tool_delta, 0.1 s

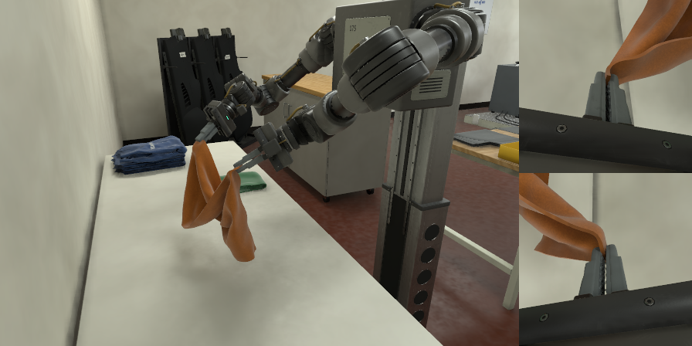R -187 309 1083, -59 53 -61, -37 -85 -38, 4. L -55 309 838, -87 50 -3, 49 84 -24, 3. Base. Camera 1446, -1 36 93, 100 2 0

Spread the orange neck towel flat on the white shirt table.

R500500500500500500499 L500499500500500500497 B500500500
